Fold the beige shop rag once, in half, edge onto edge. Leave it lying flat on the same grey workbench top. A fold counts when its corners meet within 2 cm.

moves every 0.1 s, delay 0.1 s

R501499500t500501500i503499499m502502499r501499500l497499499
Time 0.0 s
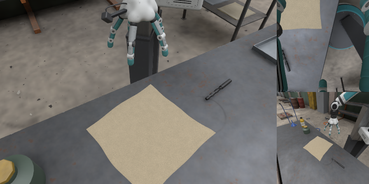C550 R498592377500600500528500596158t500410647i585472647m553573647r447573647l415472647e534471453

Rt500504500i514496492m509512492r504495501l486496492
Rt500518505i515495491m509513491r511484505l485495491
Rt500519505i515495491m509513491r511484505l485495491
Rt500517504i514495490m508512490r512484504l486495490
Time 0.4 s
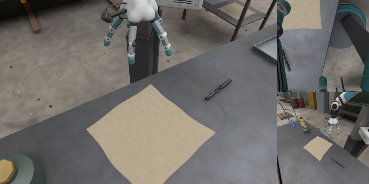C550 R499592377500600500528500596154t500425651i600467639m562585639r456560651l400467639e534471453

Rt500509501i511496491m507510491r511485502l489496491
Rt500506499r511486501
Rt500504499r509487501
Rt500506499i502500498r508489500l498500498
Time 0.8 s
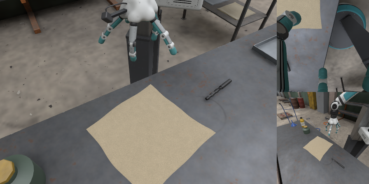C550 R499592377500600500528500596142t500436651i610464630m568594630r468545653l390464630e534471453

Rt500508499r508489500
Rt500508498r508489499
Rt500508498r508490499
Rt500508498r507490499
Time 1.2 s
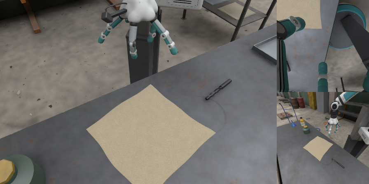C550 R499592377500600500528500596125t500445650i611464630m569595630r477532653l389464630e534471453

Rt500507497r507490498
Rt500504498r507490498
Rr507490498
R501499501r507490497
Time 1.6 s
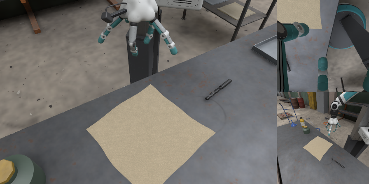C550 R499592377500600500528500596110t500453647i611464630m569595630r486520651l389464630e534471453

Rr507490496
hold
Rr503496498
hold
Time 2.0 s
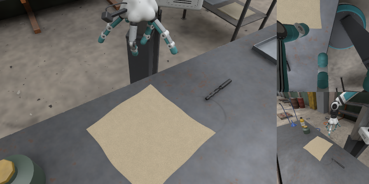C550 R499592377500600500528500596102t500453647i611464630m569595630r493510647l389464630e534471453

R500500500500497500500
R496503496500484500500
R492505491500469500500
R488507486500458500500
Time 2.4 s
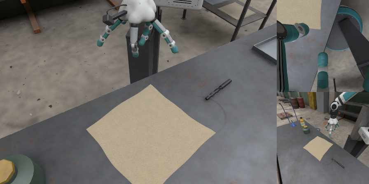C550 R497593376500600500512500599101t500453647i611464630m569595630r494509647l389464630e533472452

R486508485500453500500
R486508485499451500500
R486508485499450500500
R486508485499450500500
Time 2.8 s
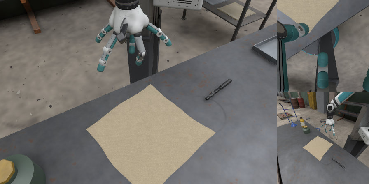C550 R491596369501600500445500583101t500453647i611464630m569595630r494509647l389464630e529475445

R485508485500450501500
R486508485500450501500
R486508485499450500500
R486508485499450500500
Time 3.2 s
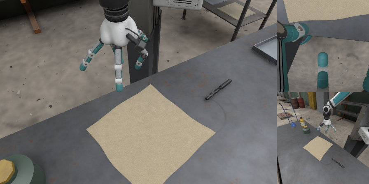C550 R485600362500600500403500523101t500453647i611464630m569595630r494509647l389464630e524479437

R486508486500451500500
R486508486500450500500
R486508485499449500500
R486508484499448500500
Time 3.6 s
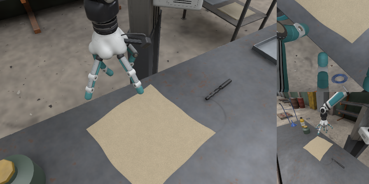C550 R477604355501600500418501442101t500453647i611464630m569595630r494509647l389464630e518485429

R486508485500448501500
R485508485500448501500
R485508484499448500500
R486508484499448500500
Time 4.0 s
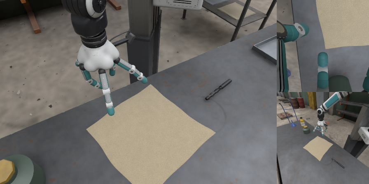C550 R471608348500600501473501404101t500453647i611464630m569595630r494509647l389464630e515490424

R486508485500448500500
R485508485500448500500
R485508484499448500500
R486508485499447501500
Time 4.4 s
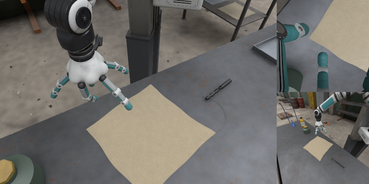C550 R464612341501600501549500413101t500453647i611464630m569595630r494509647l389464630e510498418

R486508485499447501500
R486508484499448500500
R487507485500452500500
R489506488500458501500
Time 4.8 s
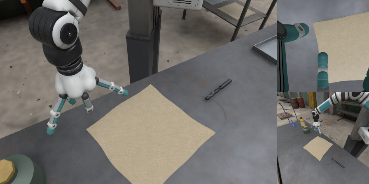C550 R458616334501600500596499473101t500453647i611464630m569595630r494509647l389464630e506507413

R493504492499471501500
R497501497499487500500
hold
hold
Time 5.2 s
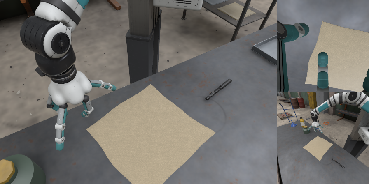C550 R455617331501600500600499508101t500453647i611464630m569595630r494509647l389464630e504512410

hold
hold
R510513502
R518526504500500501500
R522532505
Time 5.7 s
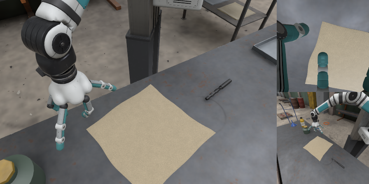C550 R456619331500600500600500507101t500453647i611464630m569595630r494509647l389464630e504512410

R522531505
R521532506500501500500
R520529505
R513518503
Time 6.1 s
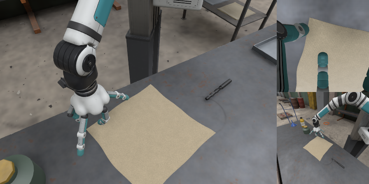C550 R465634333500600501600500507101t500453647i611464630m569595630r494509647l389464630e506514407

R505505502
hold
hold
hold
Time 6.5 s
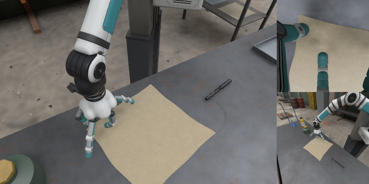C550 R468638334500600500600500507101t500453647i611464630m569595630r494509647l389464630e507515406

R501499500
R501503500
R502508500
R502512500
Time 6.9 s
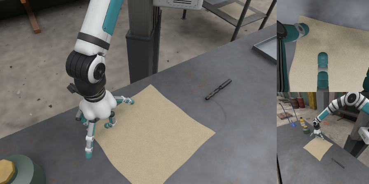C550 R468639334500600500600500507101t500453647i611464630m569595630r494509647l389464630e507515406

R501510500
R501503501
hold
R501498501
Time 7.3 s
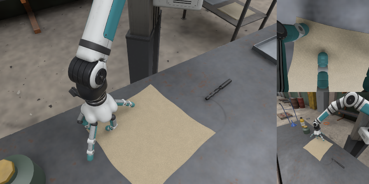C550 R468643334500600501600500507101t500453647i611464630m569595630r494509647l389464630e506518405

R501501500
R501502500
R501503501
R501502501
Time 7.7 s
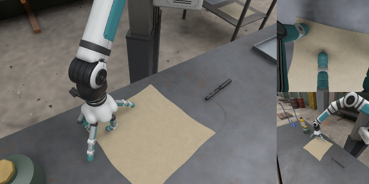C550 R468644334500600500600500507101t500453647i611464630m569595630r494508646l389464630e506518405

hold
hold
R501501501
hold
R501502501
hold
R501502501500500500500
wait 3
R502502502t500515502r502497499
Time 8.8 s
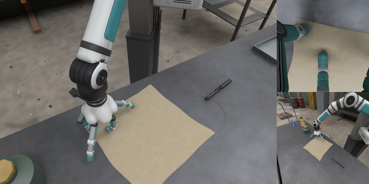C550 R468644333499600500600501506100t500453646i611464630m569595630r495508646l389464630e506519404

Rt500511504
R502503502t500512504
Rt500512502r500499500
Rt500516499
